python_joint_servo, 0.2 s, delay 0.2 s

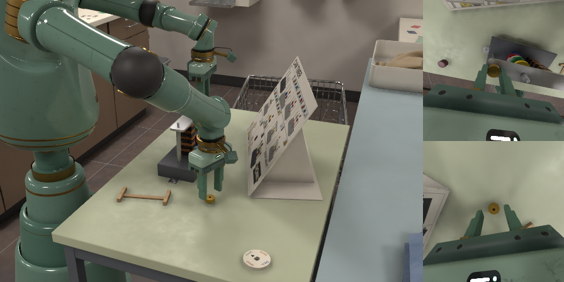R joints 79 54 -113 98 -124 67 -92, 413 -316 37, 0 0 -100, -83 -55 0, 46. L joints 75 9 -83 82 107 -112 -105, 462 -2 164, 1 0 -100, -55 -84 -1, 26. Torso joints 411. Base. Camera 189 -1278 662, 20 87 -44, 97 -23 0
right.servo_j([1.383, 0.950, -1.976, 1.708, -2.157, 1.167, -1.609])
right.gripper.move(0.046)
left.servo_j([1.314, 0.156, -1.444, 1.427, 1.865, -1.946, -1.841])
left.gripper.move(0.026)
torso.move(0.411)
base.move(0.000, 0.000, 0.000)

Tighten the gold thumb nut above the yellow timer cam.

left.servo_j([1.307, 0.162, -1.437, 1.432, 1.861, -1.938, -1.857])
left.gripper.move(0.041)
